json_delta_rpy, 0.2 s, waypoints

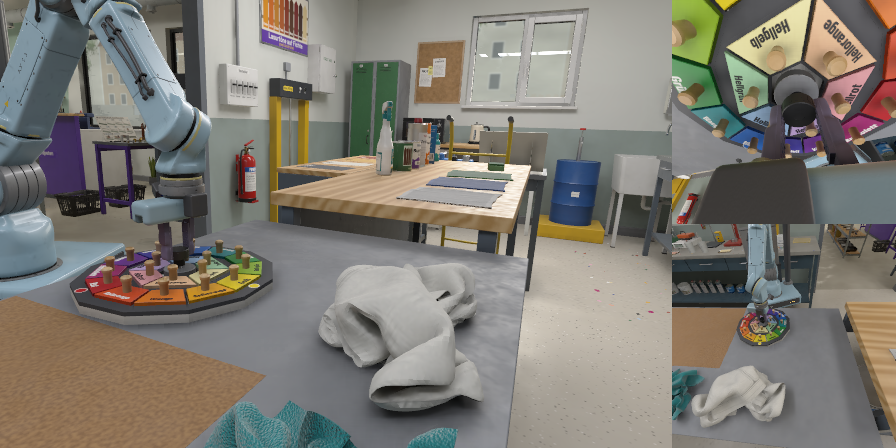R 472 -144 59, 0 0 -100, -54 -84 0, 29. Base. Camera 734 -825 268, -2 97 -23, 100 3 3

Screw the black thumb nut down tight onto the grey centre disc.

{"arm": {"position": {"x": 2.5, "y": -1.2, "z": -2.0}, "rotation": {"roll": 0.0, "pitch": 0.0, "yaw": -9.5}, "grip": 0.33}, "base": {"forward": 0.0, "left": 0.1, "turn_left": 0.0}}
